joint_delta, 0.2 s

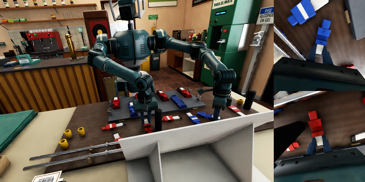R joints 86 5 -109 55 -82 72 50, 560 -33 29, 0 0 -100, -1 -100 0, 21. L joints 81 30 -97 44 -88 76 -118, 614 311 29, 1 0 -100, -74 68 0, 21. Torso joints 379. Base. Camera 1054 -136 438, -90 13 -43, 17 98 -7

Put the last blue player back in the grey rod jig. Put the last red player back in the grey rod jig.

R515508504520503510510479 L515515501529499513519479 B500500500
